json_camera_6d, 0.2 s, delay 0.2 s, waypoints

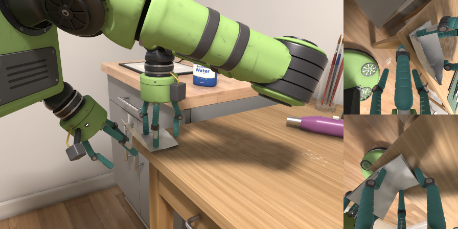R -29 49 665, -1 94 34, 92 -12 36, 70. L -111 84 637, 58 64 50, 71 -70 8, 69. Camera 286, 1 -94 -33
{"right": {"position": [-0.029, 0.049, 0.665], "rotation": [-0.381, -0.317, 0.869, 0.925, -0.118, 0.362], "gripper": 0.070}, "left": {"position": [-0.111, 0.084, 0.637], "rotation": [-0.406, -0.310, 0.860, 0.709, -0.700, 0.082], "gripper": 0.069}}

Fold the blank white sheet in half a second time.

{"right": {"position": [-0.029, 0.059, 0.668], "rotation": [-0.393, -0.316, 0.863, 0.919, -0.123, 0.374], "gripper": 0.071}, "left": {"position": [-0.110, 0.085, 0.640], "rotation": [-0.406, -0.311, 0.859, 0.709, -0.701, 0.082], "gripper": 0.069}}
